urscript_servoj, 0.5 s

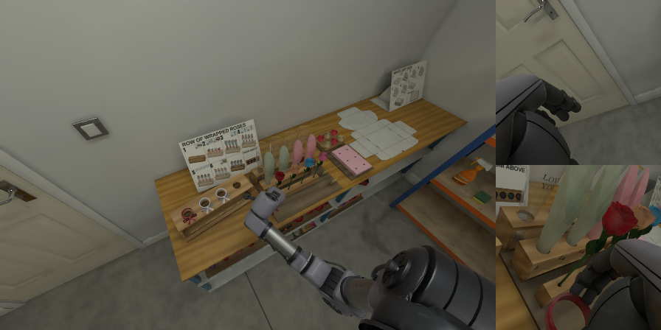R joints -3 7 99 -31 -87 81, 400 -415 164, 4 -2 -100, 16 -99 3, 46, tips 15 16 124, 23 77 126, 5 76 125, -12 42 57, -28 39 52. L joints 0 22 116 18 -78 10, 475 359 253, 0 0 -100, -100 0 0, 96, tips 15 12 123, 26 -105 124, 5 -106 125, -16 -106 122, -40 -102 103. Torso joints 597. Base. Head -48 52. Camera 210 -56 944, 41 -46 -79, -74 -67 0
servoj([-0.0504, 0.1153, 1.7213, -0.5430, -1.5269, 1.4212]) # right
rq_move(134) # right
set_thumb([0.015, 0.016, 0.124]) # right
set_index([0.023, 0.077, 0.126]) # right
set_middle([0.005, 0.076, 0.125]) # right
set_ring([-0.012, 0.042, 0.057]) # right
set_little([-0.028, 0.039, 0.052]) # right
servoj([0.0060, 0.3832, 2.0203, 0.3105, -1.3548, 0.1668]) # left
rq_move(0) # left
set_thumb([0.015, 0.012, 0.123]) # left
set_index([0.026, -0.105, 0.124]) # left
set_middle([0.005, -0.106, 0.125]) # left
set_ring([-0.016, -0.106, 0.122]) # left
set_little([-0.040, -0.102, 0.103]) # left
set_torso([0.597])
set_base([0.000, 0.000, 0.0000])
set_head([-0.8392, 0.9084])

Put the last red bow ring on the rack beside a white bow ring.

servoj([0.2571, 0.0577, 1.3798, -0.5885, -1.4605, 1.3871]) # right
rq_move(173) # right
set_thumb([0.016, 0.023, 0.123]) # right
set_index([0.023, 0.073, 0.125]) # right
set_middle([0.005, 0.072, 0.124]) # right
set_little([-0.027, 0.039, 0.052]) # right
servoj([0.0061, 0.3852, 2.0201, 0.3136, -1.3543, 0.1679]) # left
